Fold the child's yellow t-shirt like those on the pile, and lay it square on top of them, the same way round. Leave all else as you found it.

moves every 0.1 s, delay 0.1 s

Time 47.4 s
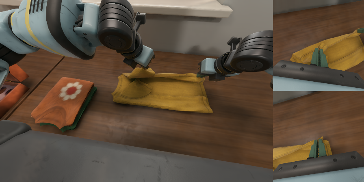C557 R577586325507587549599500485004e632532249 L510571325535583543578500438004e414533303 E508557

R499504494505500499500 L497515483503500497500
R499504496505500500500 L497517487503500498500
R498505497504500500500 L498519490503500498500e497510499
R499505498503499499500 L499519492502500498500
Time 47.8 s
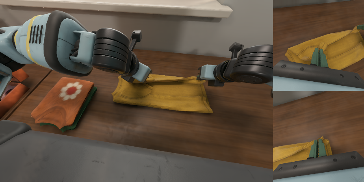C557 R577587322508583556599501485004e634534246 L509578318538579548578500438004e412538303 E508557

R500504499503500499500 L500517495502500498500
R500505499503500500500 L500516496
R500504499502500500500 L499515498501500499500
R500502499 L500509499
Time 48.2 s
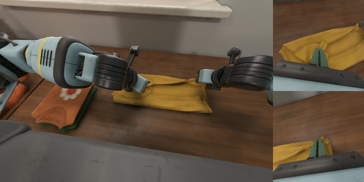C557 R576590322508580559599501485004e634536245 L508586315540577550578500438004e411543303 E508557

R500501500
L500500500
hold
hold
R500499498501500500500 L499500497
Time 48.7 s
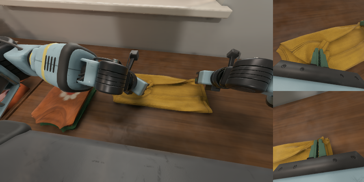C557 R577591322509580560599500485004e634536245 L508588315541576551578500438004e410545302 E508557

R500499496 L498500493501499500500
R499500494 L498500491
R499500494 L499500490
R499500495501500499500 L499500491e501498501
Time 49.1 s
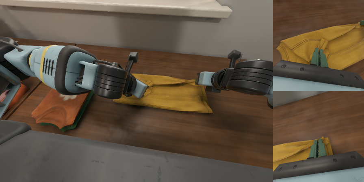C557 R576590320509579561599501485004e635537244 L508588313540576552579500438004e411545302 E508557

R499500496 L499499493e501497501
L500499495e501499501
hold
L500500500
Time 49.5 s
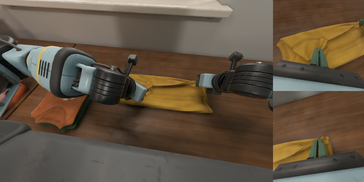C557 R576590318509578561599500485004e635537243 L507588309540576552579500438004e411544303 E508557

hold
hold
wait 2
R500500500499500500508 L500500500500500499508
hold
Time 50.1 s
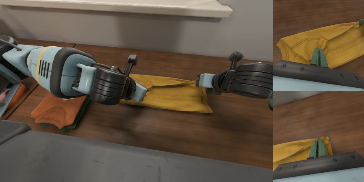C557 R576590318509579561599500485004e635537243 L507588309540576552579500438004e411544303 E508557

R499500496497500501500 L499501497498499501500
R499500492495500501500 L499501493495498504500
R499499489494500501500 L499500489493497505500
R499499488493500501500 L497500488492496506500
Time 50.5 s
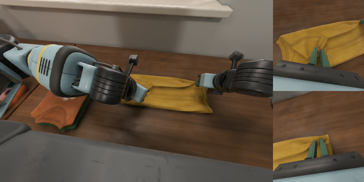C557 R576590316508582557599500485012e635536243 L507588307537579549580500440012e412544303 E508557

R498499487492500501500 L496499486491496506500
R498500487491500501500 L497499485491495506500
R498499486490500501500e499492500 L497499485490493506500e516491503
R498498486490500502500 L497499485490492506500
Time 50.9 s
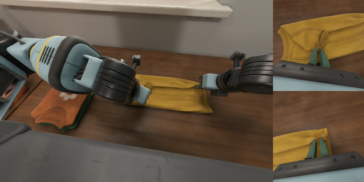C557 R575589309507589544599500485012e635534243 L505588300524589538585499448012e419541305 E508557

R497497487490500502500 L497498485490492506500
R497496487490500501505 L497497486489491506505
R497494487490500501500 L496495487490491505500
R498492488490500502504 L495494488491491504505
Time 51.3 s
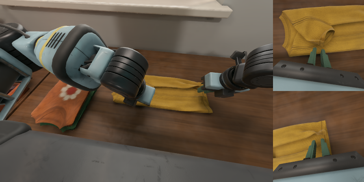C557 R574588303505595530599500485017e635532243 L504586294512596526591499460017e425539306 E508557

R498490488490500502500 L495491491493490503500
R497488487491500501505 L494488493494489502505
R496485488492500501500 L493486493495489501500
R495484491492500501504 L491485493496490501504
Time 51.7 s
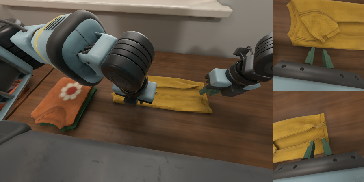C557 R572582298502599517599500485026e634529244 L501581290506598518597499475026e426536306 E508557

R495486492493500501500 L491486494496491501500
R496488494494500501500e496489503 L492488496497493501500
R497492497e497491502 L496493498498496501500
Re499498501
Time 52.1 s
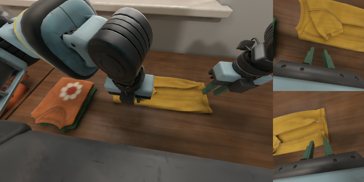C557 R571577295501600509599500485030e633526246 L498576288503599514599499485030e424534305 E508557

hold
hold
R503502508500500500497 L497501504500500500505
R505504516499500500490 L493503508499500500500
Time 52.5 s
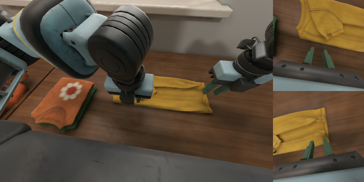C557 R571577297501600508599500485027e632526246 L497576289502599514599500486035e424534306 E508557

R506506522499500499495 L491505509498500500500
R508508525499500499496 L490506509498500500504
R509510527499500500500 L489506511498500501500
R509511528499500500490 L489506512498500501503e485502497
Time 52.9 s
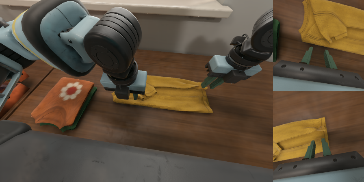C557 R574580306501600506599500485016e630527250 L494578292502599511599499486039e419536305 E508557

R509514527499500500500 L489507512498500500500
R508515525498500500500 L490506511498500500500
R509517522497500500500e491505513 L491505509
R509518518497500501500e492505511 L493504508499500501500
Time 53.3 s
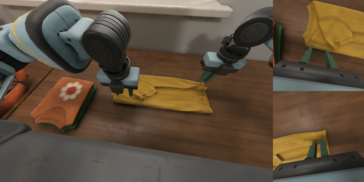C557 R578586317501600503599499485012e627530256 L489581297502600508599500486042e413537303 E508557

R505518509498500501500e496506506
R502517501499500500500 L499501501500500500505
R500511493
R498503487
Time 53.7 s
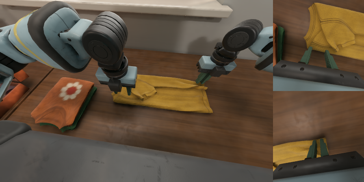C557 R580594320501600500599499486012e625532259 L487582299501600507599500486047e411538303 E508557

R497500482 L501500500500500500497
R497500480
R497499476 L500500500
R496497474500500500504
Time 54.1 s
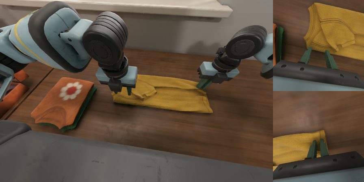C557 R578594312501600500599499486012e628533255 L488582299501600507599500486044e411538303 E508557

R491492481
R485487490499500500509
R478484496e492489510
R475482498500500500506e489488513
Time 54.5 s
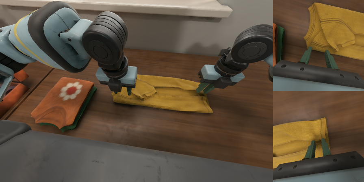C557 R572589305501600500599499485021e629530253 L488582299501600507599500486044e411538303 E508557

R475485500499500500500e487490515
R476488503499500500505e486493516
R477490507499500501500e484493517
R477492510498500501505
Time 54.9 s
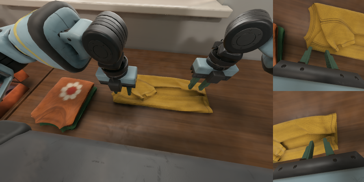C557 R562583306501600499599499486032e624527259 L488582299501600507599500486044e411538303 E508557

R477494514
R478496516499500500504 L500500500
R479497517
R481498517500500500503
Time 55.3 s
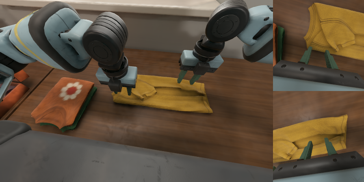C557 R552581312500600497599499485041e615526267 L488582299501600507599500486044e411539303 E508557

R483499517
R487499515500500500500
R493499509
hold
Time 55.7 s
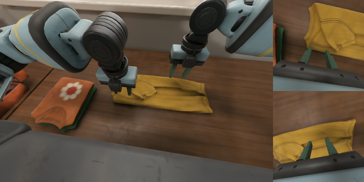C557 R546580319501600496599499485044e606526274 L488582299501600507599500486044e411538303 E508557

hold
hold
hold
R492500504 L501500500
R485500509499500501500e485498509 L501500500499500500500
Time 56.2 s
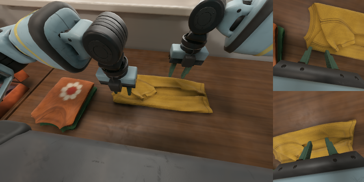C557 R545580319500600497599499485044e606526274 L488582299501600507599500486044e411539303 E508557

R481500512e479497512
R479500514
R476501515
R474502515499500500500
